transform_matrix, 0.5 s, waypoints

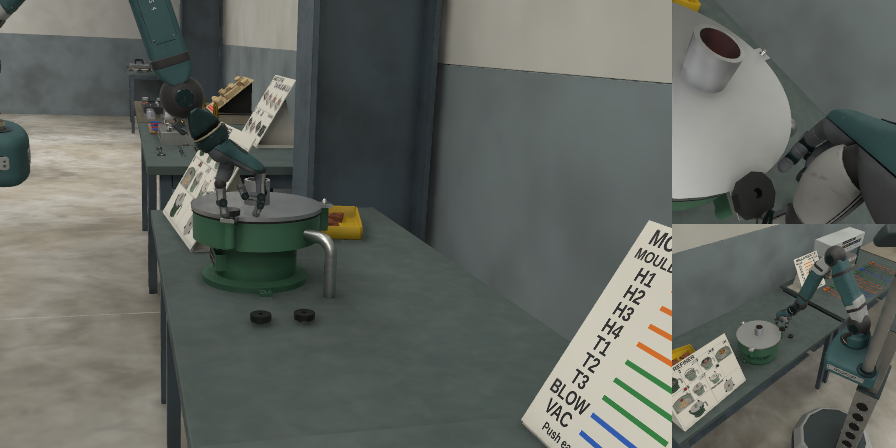R 515 -63 175, -1 0 -100, 99 -17 -1, 28, tips 10 16 124, 15 74 125, 7 43 74. Base. Camera 8 -1385 482, 46 86 -23, 89 -46 4
matrix: 0.168 0.986 -0.008 0.515 0.986 -0.168 0.000 -0.063 -0.001 -0.008 -1.000 0.175; gripper: 0.028; thumb: 0.010 0.016 0.124; index: 0.015 0.074 0.125; middle: 0.007 0.043 0.074
base: 0.000 0.000 0.000

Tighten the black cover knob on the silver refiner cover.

matrix: 0.091 0.996 0.000 0.482 0.996 -0.091 -0.002 -0.026 -0.002 0.001 -1.000 0.175; gripper: 0.024; thumb: 0.018 0.020 0.124; index: 0.015 0.075 0.125; middle: 0.007 0.043 0.073
base: 0.000 0.000 0.001
